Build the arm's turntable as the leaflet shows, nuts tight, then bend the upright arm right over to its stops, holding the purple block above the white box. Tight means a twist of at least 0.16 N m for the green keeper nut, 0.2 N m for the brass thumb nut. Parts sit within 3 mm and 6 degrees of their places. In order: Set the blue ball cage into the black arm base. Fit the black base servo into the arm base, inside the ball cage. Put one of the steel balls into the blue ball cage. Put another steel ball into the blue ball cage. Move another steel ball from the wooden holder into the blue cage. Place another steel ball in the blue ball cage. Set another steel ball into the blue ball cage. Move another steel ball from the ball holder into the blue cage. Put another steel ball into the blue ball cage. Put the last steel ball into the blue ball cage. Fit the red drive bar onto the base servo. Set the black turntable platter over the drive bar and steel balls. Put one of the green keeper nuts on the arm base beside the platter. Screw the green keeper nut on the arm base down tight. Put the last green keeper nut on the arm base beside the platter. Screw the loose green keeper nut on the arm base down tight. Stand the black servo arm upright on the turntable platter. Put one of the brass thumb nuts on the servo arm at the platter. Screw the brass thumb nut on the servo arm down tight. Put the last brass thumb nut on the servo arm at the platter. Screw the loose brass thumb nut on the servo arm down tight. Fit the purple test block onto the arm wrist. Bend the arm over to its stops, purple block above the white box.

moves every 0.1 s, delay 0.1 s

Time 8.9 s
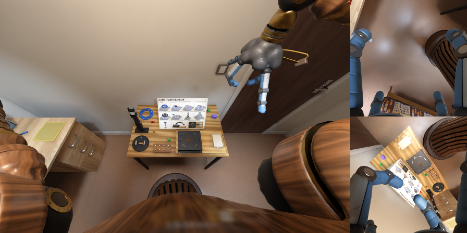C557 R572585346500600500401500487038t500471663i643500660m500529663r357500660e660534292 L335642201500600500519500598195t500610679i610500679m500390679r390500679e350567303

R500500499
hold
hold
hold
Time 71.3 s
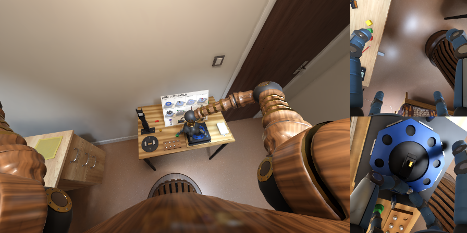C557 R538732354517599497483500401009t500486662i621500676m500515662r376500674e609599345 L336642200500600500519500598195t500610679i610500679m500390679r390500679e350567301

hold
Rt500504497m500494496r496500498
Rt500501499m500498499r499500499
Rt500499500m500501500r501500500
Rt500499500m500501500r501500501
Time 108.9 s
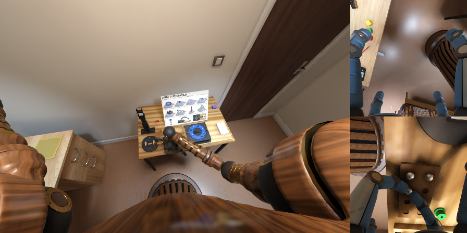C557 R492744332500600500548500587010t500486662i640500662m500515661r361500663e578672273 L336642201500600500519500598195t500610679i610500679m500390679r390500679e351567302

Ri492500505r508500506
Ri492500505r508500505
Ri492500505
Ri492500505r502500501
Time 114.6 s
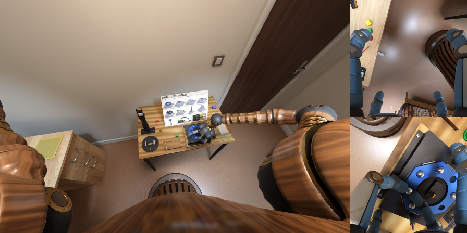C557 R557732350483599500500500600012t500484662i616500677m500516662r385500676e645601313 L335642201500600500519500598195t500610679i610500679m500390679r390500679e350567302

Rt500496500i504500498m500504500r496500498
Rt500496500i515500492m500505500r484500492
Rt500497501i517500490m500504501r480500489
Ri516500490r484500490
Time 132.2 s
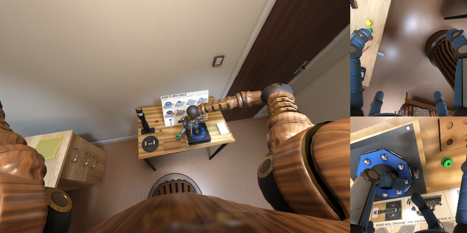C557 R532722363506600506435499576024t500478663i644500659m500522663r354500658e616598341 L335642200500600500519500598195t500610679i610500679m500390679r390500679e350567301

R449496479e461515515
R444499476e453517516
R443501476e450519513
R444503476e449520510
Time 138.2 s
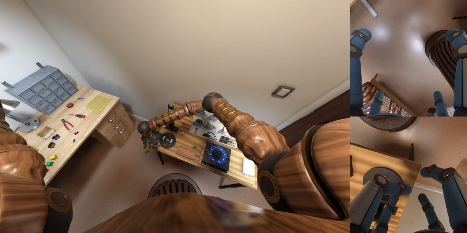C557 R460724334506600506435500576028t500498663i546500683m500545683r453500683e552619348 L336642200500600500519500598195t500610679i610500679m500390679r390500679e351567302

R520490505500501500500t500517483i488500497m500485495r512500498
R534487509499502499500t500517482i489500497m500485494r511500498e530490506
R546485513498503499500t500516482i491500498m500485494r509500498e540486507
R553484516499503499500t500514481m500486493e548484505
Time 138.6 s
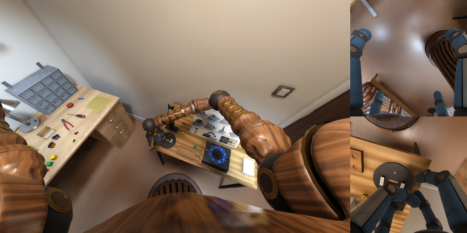C557 R471720337507600505437501577000t500520644i531500679m500526677r468500680e561616350 L336642200500600500519500598195t500610679i610500679m500390679r390500679e351567302

R557484517499503498500t500511483m500486492e550483502
R558484518498503497500t500507488i499500500m500487492e550481500
R557484520497502497500t500503492m500487492e548479498
R555483523497501497500t500501495m500488491e545476497
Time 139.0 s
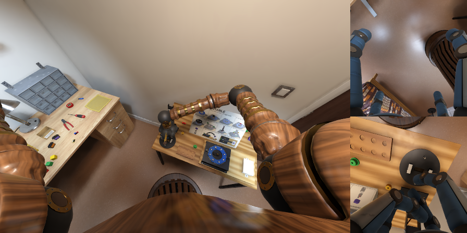C557 R495713345509600502440503580000t500533625i527500679m500510668r472500679e584608351 L336642200500600500519500598195t500610679i610500679m500390679r390500679e350567301

R553482527497499497500m500488491e540472497
R549481532497496497500m500488490
R543480537496494496500t500501500m500489490
R534480544494490495500m500489490
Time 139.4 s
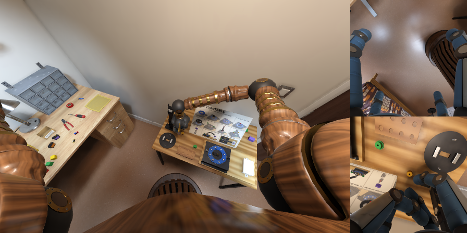C557 R519704360513599498436510576000t500533620i527500679m500500660r472500679e605594349 L336642200500600500519500598195t500610679i610500679m500390679r390500679e350567301

R525480549493487495500m500489489e496474509
R515485550492485496500m500490490e482480513
R508492547492485496500m500490491e475490513
R503506539493488496500m500491492e470502511
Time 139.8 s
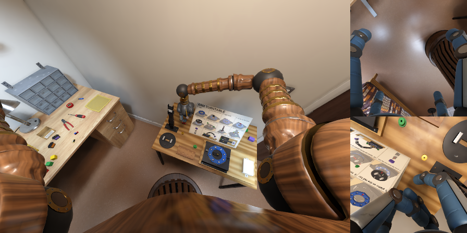C557 R527698381520597489423523559000t500533620i527500679m500497655r472500679e600586353 L336642200500600500519500598195t500610679i610500679m500390679r390500679e350567301

R500520530495491497500t500501500e466513509
R497534518496495497500e465523505
R495545508498498497500e465529502
R493552502499500497500t500501501
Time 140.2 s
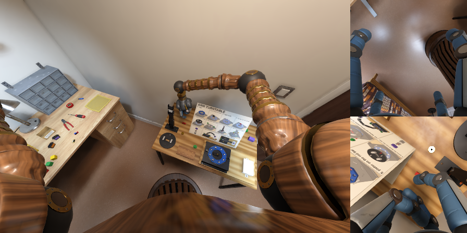C557 R525712390526595483419531550000t500533619i527500679m500496654r472500679e586594355 L336642200500600500519500598195t500610679i610500679m500390679r390500679e350567301

R492551500499500497500t500501502m500492493
R494541499500500498500t500502503
R497528498
R499514498m500492494e489508499
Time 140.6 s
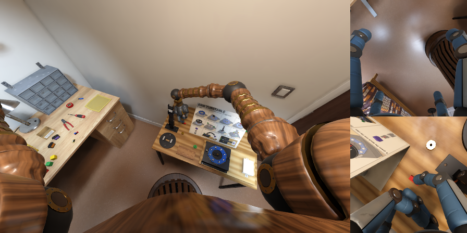C557 R523728391529594481420535550000t500533619i527500679m500496653r472500679e576605353 L336642200500600500519500598195t500610679i610500679m500390679r390500679e351567301

R501505498501500500500t500501503
Rt500501501
hold
hold
hold
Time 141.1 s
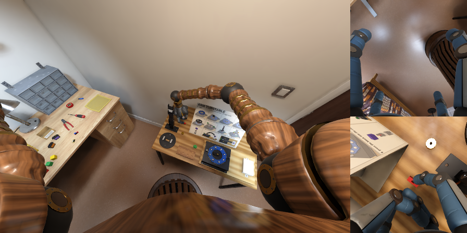C557 R523731391529594482420534550000t500533619i527500679m500496654r472500679e574607353 L336642200500600500519500598195t500610679i610500679m500390679r390500679e350567301

R500499499t500501502
Rt500501503
hold
hold
R501506499
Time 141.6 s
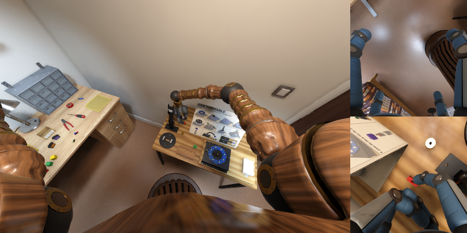C557 R523731391529594482420534550000t500533619i527500679m500496654r472500679e574607353 L336642200500600500519500598195t500610679i610500679m500390679r390500679e350567301

R501514499t500501501
R501520498
R501521498
R501518499
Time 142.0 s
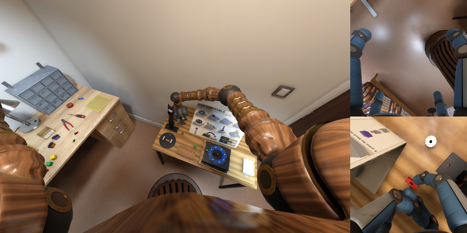C557 R523738390529594481420535550000t500533619i527500679m500496654r472500679e570612351 L336642200500600500519500598195t500610679i610500679m500390679r390500679e350567301

R501512500t500501502m500492493
R501505499t500501503
hold
R501499499m500492494
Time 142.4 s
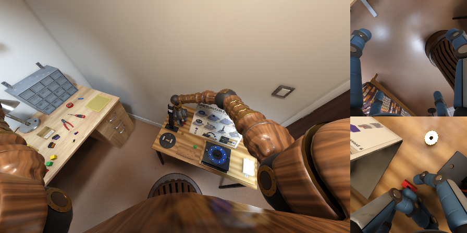C557 R523742391529594481420534550000t500533618i527500679m500496653r472500679e568615350 L336642200500600500519500598195t500610679i610500679m500390679r390500679e351567301

hold
Rt500501501i493500500r507500500
hold
Ri493500500r507500500
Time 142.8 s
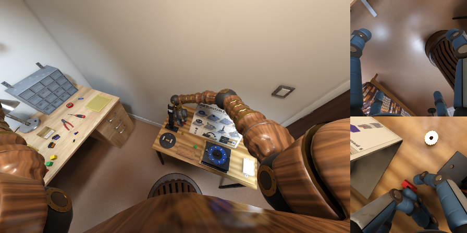C557 R522742391529594482420534550000t500533619i524500679m500496653r475500679e568615350 L336642200500600500519500598195t500610679i610500679m500390679r390500679e350567301

Ri493500500r507500500
Rt500501503i492500499r508500499
Ri491500497m500492493r508500498
Ri489500495r510500496
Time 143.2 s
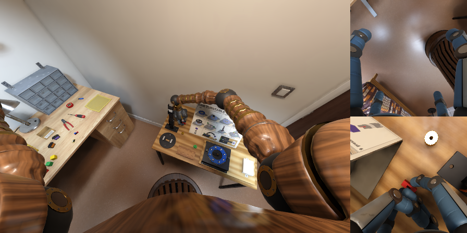C557 R522742391529594482420534550000t500533618i516500679m500495653r484500679e568615350 L336642200500600500519500598195t500610679i610500679m500390679r390500679e351567301

Ri488499494r512500495
hold
Rt500501501r512501494
Rr511501494
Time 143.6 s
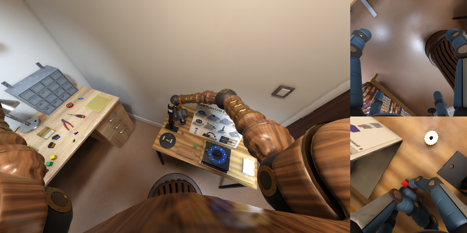C557 R522742391529594482420534550000t500533619i514500679m500495653r485499680e568615350 L336642200500600500519500598195t500610679i610500679m500390679r390500679e350567301

hold
Rt500501502m500492494
R501498499
R501493499
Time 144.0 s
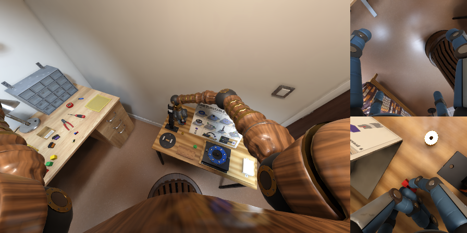C557 R522742391529594482420534550000t500533618i514500679m500495652r485499680e569615350 L336642200500600500519500598195t500610679i610500679m500390679r390500679e351567301

R501486499e502490505
R501476499e507484507
R502466499500501500500e513480507
R503453497e520474508
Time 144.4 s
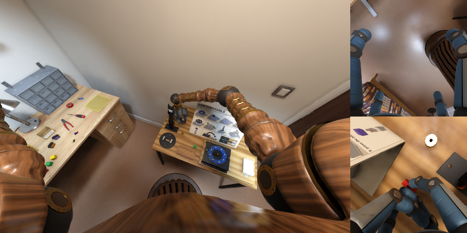C557 R523736390529594482420534550000t500533618i514500679m500495653r485500680e572610352 L336642200500600500519500598195t500610679i610500679m500390679r390500679e351567301

R505444494e524467509
R509443490e526466507
R512446487e526468504
R515453483e526472501
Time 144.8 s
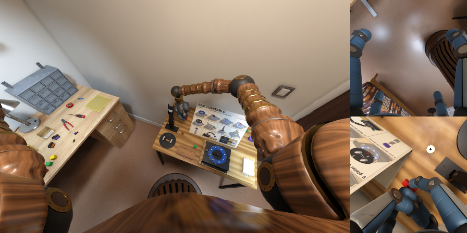C557 R524714388529594483421533551000t500533618i514500679m500495653r485500680e584596355 L336642200500600500519500598195t500610679i610500679m500390679r390500679e350567301

R517461479e527477498
R521471474e528482495
R525480470e529487492
R531491464e533492488
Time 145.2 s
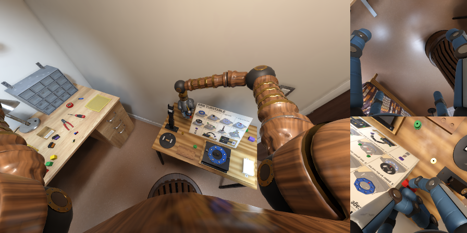C557 R533696378529594483421533551000t500533618i514500679m500495653r485500680e602583353 L336642200500600500519500598195t500610679i610500679m500390679r390500679e350567301

R534500460e534497485
R533511460e531503484
R530520464
R523530472
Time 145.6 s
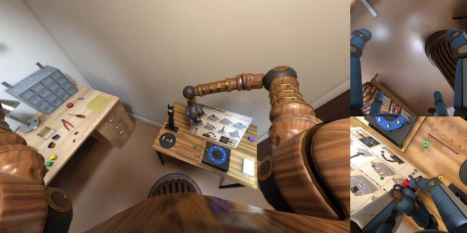C557 R545696364529594483421533551000t500533618i514500679m500495653r485500680e613582348 L336642200500600500519500598195t500610679i610500679m500390679r390500679e350567301

R516535481
R509533490e498519496
R504525495e495514499
R501513498
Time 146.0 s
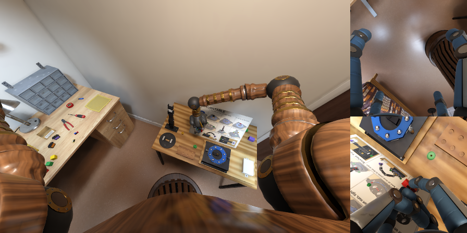C557 R552710355529594481421534551000t500533618i514500679m500495653r485500680e617590343 L335642200500600500519500598195t500610679i610500679m500390679r390500679e350567302

R501504498
hold
hold
hold
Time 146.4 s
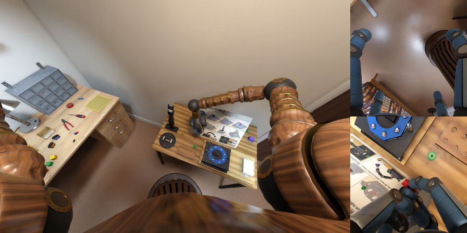C557 R552714354529594482421534551000t500533618i514500679m500495653r485500680e617592343 L336642200500600500519500598195t500610679i610500679m500390679r390500679e350567301

B500499493
B501497480
B502495466
B503494454
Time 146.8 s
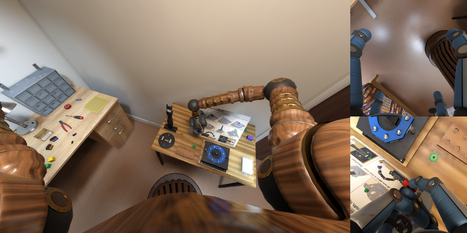C557 R553714355529594482421534551000t500533618i514500679m500495653r485500680e617592343 L336642200501600501519499598195t500610679i610500679m500390679r390500679e351567302

B504492444
B504491435
B504490430
B504490427
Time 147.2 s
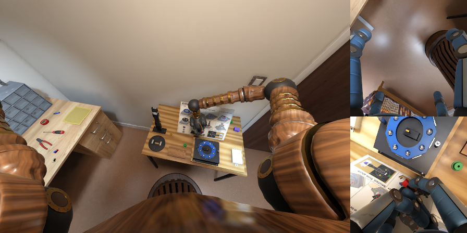C557 R552714354529594481421534551000t500533618i514500679m500495653r485500680e621592340 L336642200500600500519500598195t500610679i610500679m500390679r390500679e353567306

B504490428
B504490431
B504491438
B504493447
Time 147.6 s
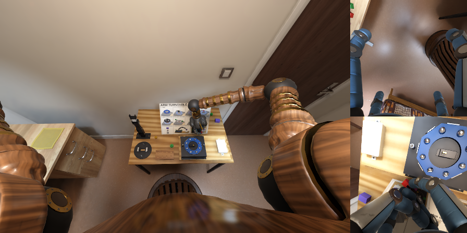C557 R552714354529594482421534551000t500533618i514500679m500495653r485500680e617592343 L336642200500600500519500598195t500610679i610500679m500390679r390500679e350567301

B503494458
B502496470
B501498485
hold
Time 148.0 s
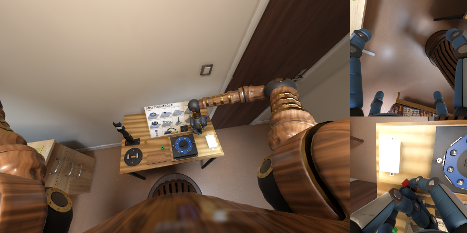C557 R552714354528594482421534551000t500533618i514500679m500495653r485500680e616592342 L335642200500600500519500598195t500610679i610500679m500390679r390500679e350567301

hold
hold
hold
hold
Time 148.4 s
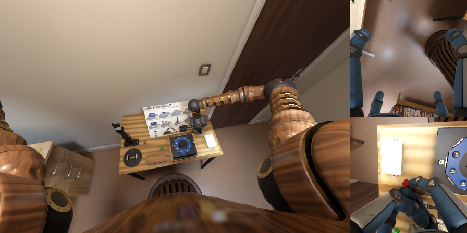C557 R552714354529594482421534551000t500533618i514500679m500495653r485500680e617592343 L336642200500600500519500598195t500610679i610500679m500390679r390500679e351567302

hold
hold
hold
hold
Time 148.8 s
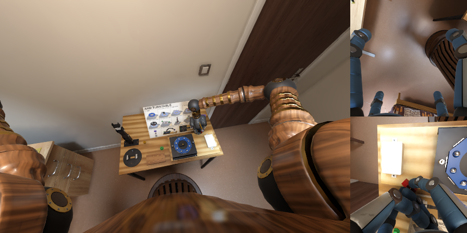C557 R552714354529594482421534551000t500533617i514500679m500494652r485500680e617592343 L335642200500600500519500598195t500610679i610500679m500390679r390500679e350567301

R500499498
R494499495500497500500
R486499490500493501500
R476498483501489501500
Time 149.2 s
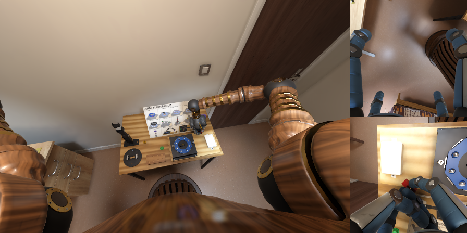C557 R550714353529594482419534548000t500533618i514500679m500494652r485500680e615593344 L335642200500600500519500598195t500610679i610500679m500390679r390500679e350567301

R468497477501485501500
R460496472500482500500e464504517
R457496471500481500500e455504519
R457499471500481500500e452507517
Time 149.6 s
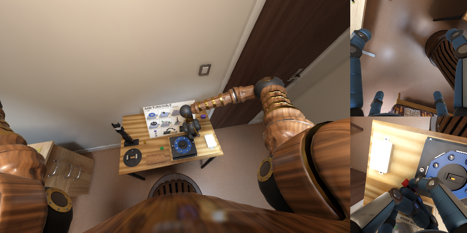C557 R537713345531594489411533531000t500533617i514500679m500494652r485500680e605594349 L335642200500600500519500598195t500610679i610500679m500390679r390500679e350567301

R459503472500482500500
R468509477500485499500
R479514484500489499500
R489517491
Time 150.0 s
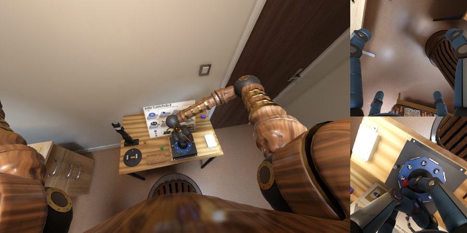C557 R519715333535594499406535505000t500533618i514500679m500494652r485500680e583600354 L336642200500600500519500598195t500610679i610500679m500390679r390500679e351567302

R497517497500499501500
R501511499
hold
hold
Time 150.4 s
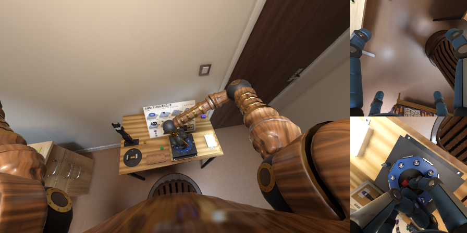C557 R517721332534594499406534502000t500533617i514500679m500494652r485500680e581603354 L336642200500600500519500598195t500610679i610500679m500390679r390500679e351567301

hold
R501500499500499500500
R501500500500497500500
R501500500500495500500
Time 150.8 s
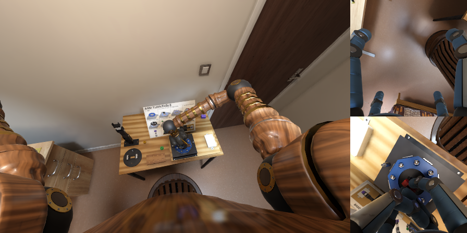C557 R517721332534594500406534501000t500533618i514500679m500494652r485500680e580603354 L336642200500600500519500598195t500610679i610500679m500390679r390500679e351567302

R501500499500494500500
R502501499500493500500
R502501499500493500500e494495503
R501501499500494500500
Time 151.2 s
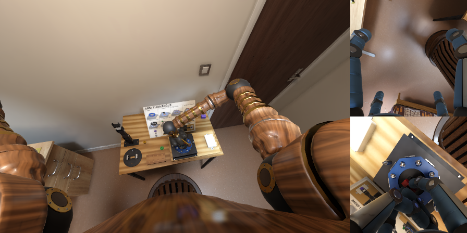C557 R517721332534594502406534493000t500533617i514500679m500494652r485500680e579602354 L336642200500600500519500598195t500610679i610500679m500390679r390500679e351567302

R500502499
R501504499
R501505499
R501505499
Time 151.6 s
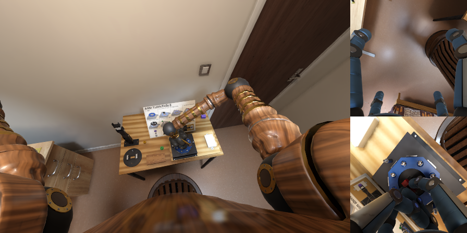C557 R517723332534594504407535488000t500533618i514500679m500494652r485500680e578602355 L336642200500600500519500598195t500610679i610500679m500390679r390500679e351567302

R501505499
R501505499
R501504500
R501504500
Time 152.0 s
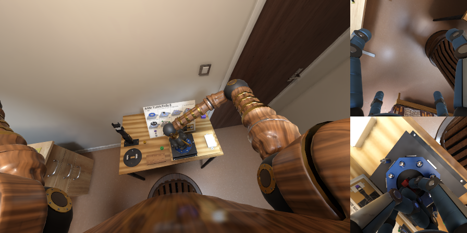C557 R517725332534594504407535488000t500533617i514500679m500494652r485500680e577603354 L336642200500600500519500598195t500610679i610500679m500390679r390500679e351567302

hold
hold
hold
Rt500501505i507500501m500492493r493500501
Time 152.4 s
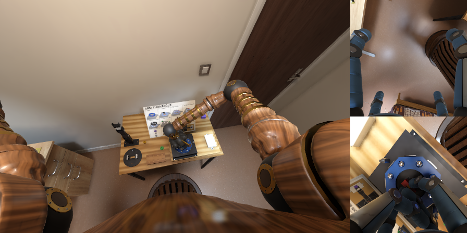C557 R517726332534594504407535488000t500533617i514500679m500494652r485499679e577604354 L336642200500600500519500598195t500610679i610500679m500390679r390500679e351567302

Rt500501502
hold
Ri507500500r493500500
R501500499i506500500
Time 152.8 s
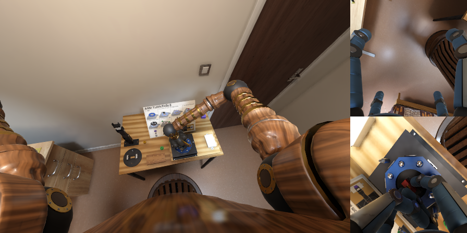C557 R517726332534594504407535488000t500533617i520500679m500494652r480499680e577604354 L336642200500600500519500598195t500610679i610500679m500390679r390500679e351567302

Rt500501503i504500499r497501499
Rt500501504m500492493
Rt500501505
hold
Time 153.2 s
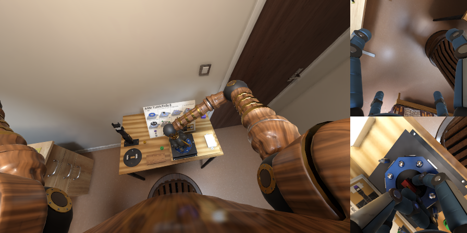C557 R517726332534594504407535488000t500533617i525500678m500494652r476500679e577604354 L336642200500600500519500598195t500610679i610500679m500390679r390500679e351567302

hold
Rt500501502
hold
R502499499
hold
Rt500501504
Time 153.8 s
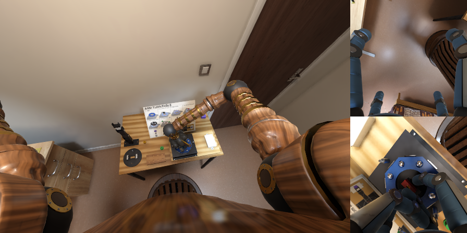C557 R517726332534594504407535488000t500533617i525500678m500494652r476500679e577604354 L336642200500600500519500598195t500610679i610500679m500390679r390500679e351567302

hold
R501500499t500501505
hold
R501496499
R501489499t500500502
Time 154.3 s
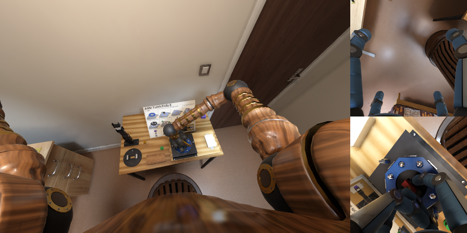C557 R517726332534594504407535488000t500533618i525500678m500494652r476500679e577604354 L336642200500600500519500598195t500610679i610500679m500390679r390500679e351567302

R501480500m500492494
R501470500e504481506
R501468499t500501503m500492494e504479506
R502473499m500492493e503482505
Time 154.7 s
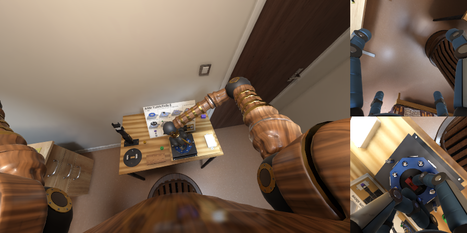C557 R517716332534594504407534488000t500533617i525500678m500493652r476500679e580596356 L336642200500600500519500598195t500610679i610500679m500390679r390500679e351567301

R501483499500500500500t500501504e502490503
R501493499t500501505
hold
hold
